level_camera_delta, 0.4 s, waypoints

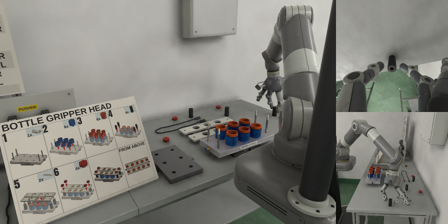R 559 473 1263, 17 98 3, -16 0 99, 41, tips 0 -34 176, 30 124 157, 0 31 178, -30 124 157. Base. Camera 524, -1 36 93, 100 4 0

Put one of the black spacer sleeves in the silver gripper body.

R500501500500500500494t500506500i500500500m500496500r500500500 B500500500
